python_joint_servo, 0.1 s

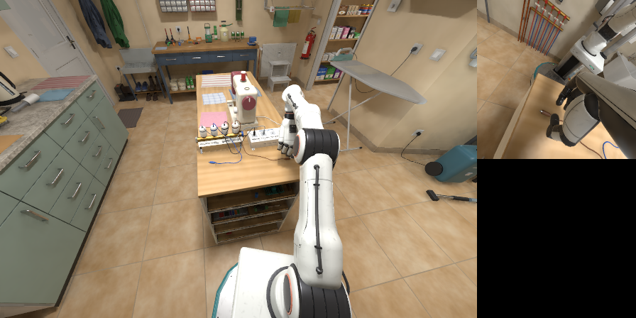R joints -2 53 49 -132 -135 45, 682 -9 60, 13 1 -99, -98 -13 -13, 12, tips 25 43 155, 25 90 156, 9 61 105, -14 57 94, -30 56 85. Torso joints 480. Camera 21 169 686, 67 10 -74, 16 -99 0
arm.servo_j([-0.036, 0.930, 0.864, -2.309, -2.363, 0.788])
arm.gripper.move(0.012)
arm.move_thumb(0.025, 0.043, 0.155)
arm.move_index(0.025, 0.090, 0.156)
arm.move_middle(0.009, 0.061, 0.105)
arm.move_ring(-0.014, 0.057, 0.094)
arm.move_little(-0.030, 0.056, 0.085)
torso.move(0.480)

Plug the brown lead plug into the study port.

arm.servo_j([-0.085, 0.982, 0.829, -2.384, -2.413, 0.849])
arm.move_middle(0.009, 0.062, 0.106)
